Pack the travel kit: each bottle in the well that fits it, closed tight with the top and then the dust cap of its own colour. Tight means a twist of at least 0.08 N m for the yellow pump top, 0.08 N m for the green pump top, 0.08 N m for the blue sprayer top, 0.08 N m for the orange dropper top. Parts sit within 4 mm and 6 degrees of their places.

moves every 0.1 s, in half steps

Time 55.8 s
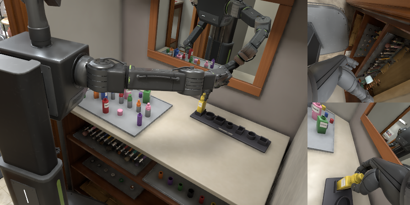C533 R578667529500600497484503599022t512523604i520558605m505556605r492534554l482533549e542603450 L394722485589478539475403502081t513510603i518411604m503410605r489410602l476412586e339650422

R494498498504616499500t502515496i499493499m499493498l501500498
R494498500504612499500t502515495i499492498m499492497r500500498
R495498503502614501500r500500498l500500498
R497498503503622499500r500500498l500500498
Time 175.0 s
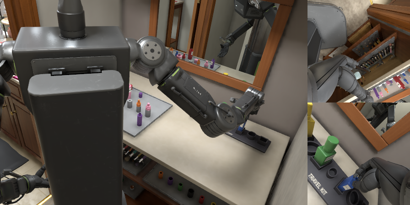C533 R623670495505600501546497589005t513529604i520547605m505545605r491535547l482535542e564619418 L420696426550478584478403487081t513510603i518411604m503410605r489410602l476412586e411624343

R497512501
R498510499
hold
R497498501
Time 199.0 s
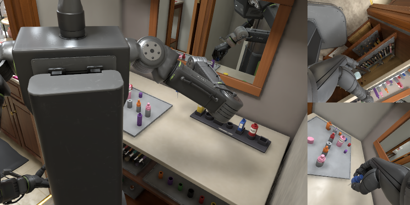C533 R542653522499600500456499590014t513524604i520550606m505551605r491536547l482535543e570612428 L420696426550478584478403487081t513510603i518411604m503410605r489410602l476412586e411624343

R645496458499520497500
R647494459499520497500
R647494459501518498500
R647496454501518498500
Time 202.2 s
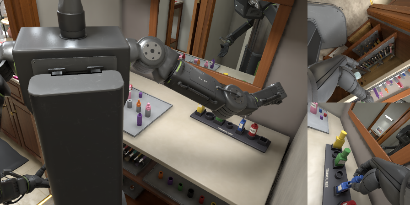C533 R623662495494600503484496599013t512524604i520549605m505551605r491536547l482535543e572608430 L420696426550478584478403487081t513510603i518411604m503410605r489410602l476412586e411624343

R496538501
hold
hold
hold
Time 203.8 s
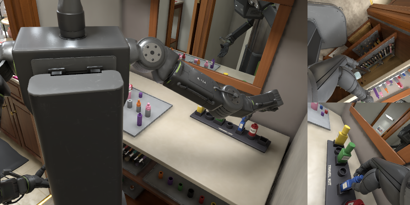C533 R622670495494600503484496599013t512524604i520549605m505551605r491536547l482535543e571611433 L420696426550478584478403487081t513510603i518411604m503410605r489410602l476412586e411624343

Rt504516495i497488495
hold
hold
hold
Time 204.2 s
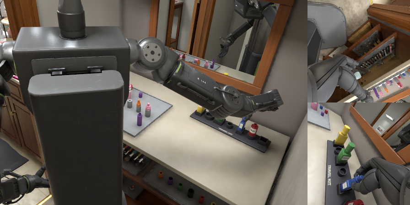C533 R622670495494600503484496599014t513524604i519549605m505551605r491536547l482535543e571611433 L420696426550478584478403487081t513510603i518411604m503410605r489410602l476412586e411624343

hold
R498500499498520499500
R498502499498546499500
R499504497498582499500
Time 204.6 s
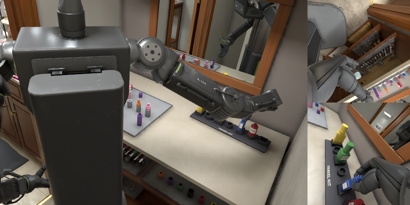C533 R622670495495600503493497600014t513524604i519549605m505551605r491536547l482535543e570612430 L420696426550478584478403487081t513510603i518411604m503410605r489410602l476412586e411624343

R499502497500610500500
R496502499501628498500t502516495m501496499
R495502503503634499500
R494504505505636497500e458556487
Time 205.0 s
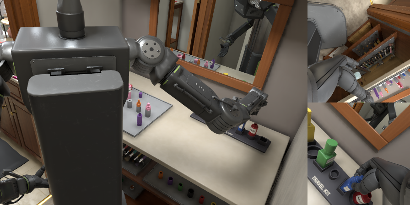C533 R622670495497600503547499589014t513524604i519549605m505551605r491536547l482535543e567614416 L420696425550478584478403487081t513510603i518411604m503410605r489410602l476412586e411624343

R499502504505638497500
R501502503503640497500
R501502503501636496500
R499502502499600496500
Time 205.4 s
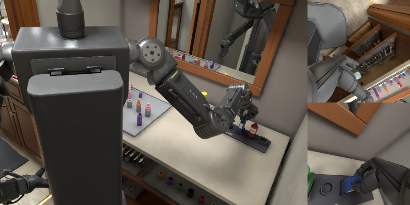C533 R623670495501600506597498523014t512524604i519549605m506552605r491536547l482535543e559626423 L420696426550478584478403487081t513510603i518411604m503410605r489410602l476412586e411624343

hold
hold
hold
hold
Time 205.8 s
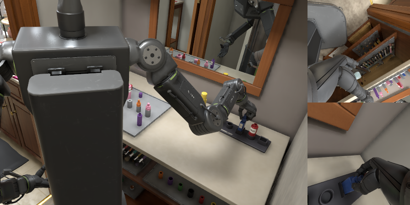C533 R623670495504600505600496499014t512524604i519549605m506552605r491536547l482535543e557628428 L420696426550478584478403487081t513510603i518411604m503410605r489410602l476412586e411624343

hold
R498502499499492497500t502508498i499494498m500497499
R496500499497480495500t500499500i500499500m500499500
R496502499495446494500i500501500m500501500e514480450
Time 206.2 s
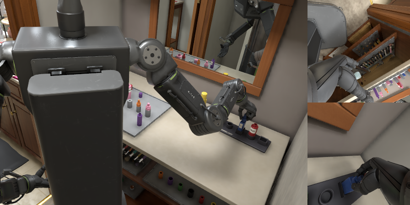C533 R623670495504600505600496501015t512523604i519549605m506552605r491536547l482535543e557628427 L420696426550478584478403487081t513510603i518411604m503410605r489410602l476412586e411624343

R497502497495410494500t500499500i500502500m500502500
R497502497493384496500t500499500i500502500m500503500
R499498497493372496500t500498500i500502500m500503500
R499494497494370498500t500494500i500509500m500507500r500498502l500499502
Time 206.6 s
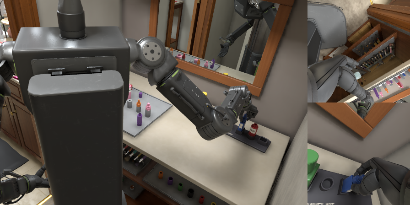C533 R622671495504600503583495555020t512521604i519553606m506555605r491536547l482535543e562620416 L420696426550478583478403487081t513510603i518411604m503410605r489410602l476412586e411624343

R500494500494372500500t500496500i500508500r500499502
R502492501496376501500t500499500r500498505l500498504
R503492503496376501500l500500503
R503492505497374503500r500500503l500500503
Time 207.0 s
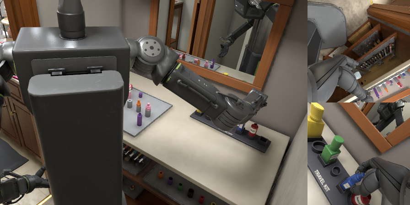C533 R622671494502600500528499596030t512518604i519560606m506561605r491534552l481533547e570609417 L420696425550478583478403487081t513510603i518411604m503410605r489410602l476412586e411624343

R498494508497372503500r500501503
R496492507499402504500r500500502
R496492505501440503500l501500501
Rr500499501
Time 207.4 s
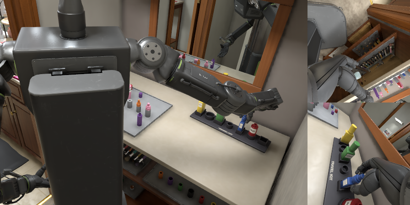C533 R623671495500600500470500595030t512518604i519561606m506561605r491534555l482534549e573607435 L420696426550478584478403487081t513510603i518411604m503410605r489410602l476412586e411624343

hold
Rl500499501
hold
Rt500505500i500494500m500495500
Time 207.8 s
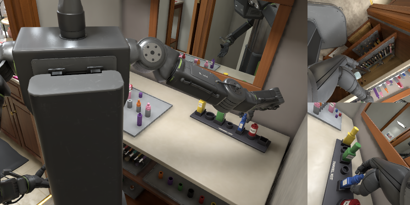C533 R622670495500600500467500594030t512518604i519561606m506561605r491533555l482533550e573606437 L420696426550478584478403487081t513510603i518411604m503410605r489410602l476412586e411624343

hold
Rt500505500i500494500m500494500
Rt500504500i500493500m500494500
Rt500504500i500493500m500494500
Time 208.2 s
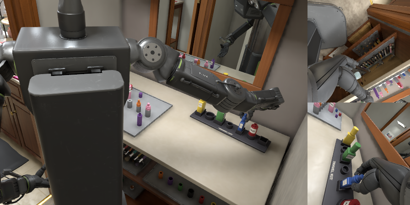C533 R623670495500600500467500594018t512523605i520554606m506554606r491533555l482533550e573606437 L420696426550478584478403487081t513510603i518411604m503410605r489410602l476412586e411624343

Rt500499500i500499500m500494500
Rt501507498i500496498m499498498
Rt502514496i499494497m499497497r500500498l501500498
Rt502515496
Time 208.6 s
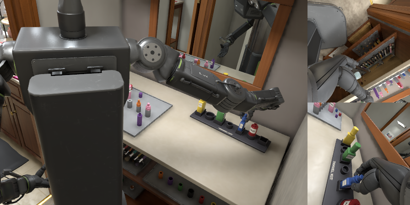C533 R623670495500600500467500594016t512523605i520552606m505551605r491533555l482533550e573606437 L420696426550478584478403487081t513510603i518411604m503410605r489410602l476412586e411624343

Ri499493498m500496499r500500497
R496498499498516499500t501511497i499492498m500496499l501500498
R498498499498556499500r500500498
R498498499498594499500r500500498l500500498
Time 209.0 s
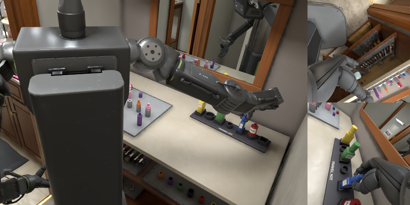C533 R623671495500600499471501596015t512525604i521552606m505552605r492533552l483533547e573607433 L420696426550478584478403487081t513510603i518411604m503410605r489410602l476412586e411624343

R497498497501618498500t502513496i498491497m500495498r500500498l500500498
R496498499503626499500t503515496i498490497m500494498r500500498e492492407
R495498503504624499500t504516495m500493497r500500498l500501498
R494498505504624499500r500501498
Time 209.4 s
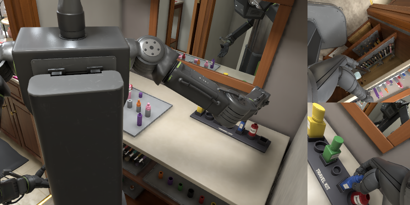C533 R623671494499600497541503591014t511525604i521551606m505552605r492533550l482533545e571606418 L420696425550478584478403487081t513510603i518411604m503410605r489410602l476412586e411624343

R496498505503626497500
R499498504503632497500r500501499l500501499
R499498504502636494500
R499498502501634496500
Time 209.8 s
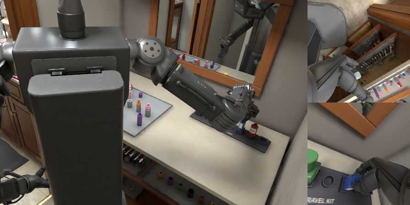C533 R622671495498600500591502542014t511525604i521551606m505552605r492534548l482535543e568613419 L420696426550478584478403487081t513510603i518411604m503410605r489410602l476412586e411624343

R499496502499602496500
Ri497490496r500501499
hold
hold
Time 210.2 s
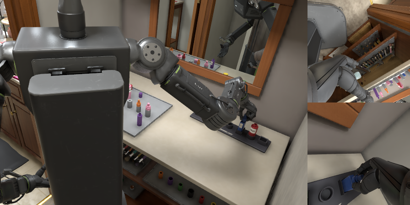C533 R623671495499600500600501499014t511525604i520551606m505552605r492535547l482535543e566618427 L420696426550478584478403488081t513510603i518411604m503410605r489410602l476412586e411624343

hold
Rt505516495r499501499
R497498501
R497498501500498500500t502509498i499494499m500496499
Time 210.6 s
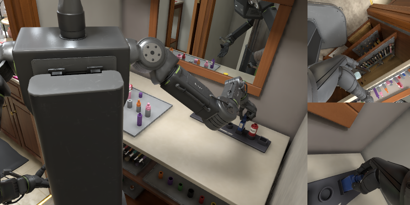C533 R623670495500600500600500499014t512525604i520552605m505551605r491536547l482535543e566618427 L420696426550478584478403487081t513510603i518411604m503410605r489410602l476412586e411624343

R498498499500490500500t499501500i500499500m500499500r501499500
R498498499500466500500t499499500i500501500m500501500
R498500499500430500500t499499500m500502500
R497498501500398500500t500499499i500502499m500503499e515460440
